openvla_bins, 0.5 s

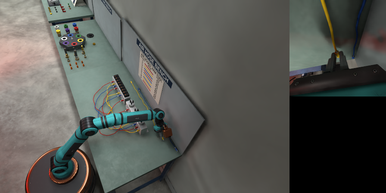R 153 351 1549, 18 93 33, 89 -30 34, 12. Base. Camera 1450, 9 -63 -77

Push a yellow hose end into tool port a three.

125 108 117 128 128 128 0 128 128 128
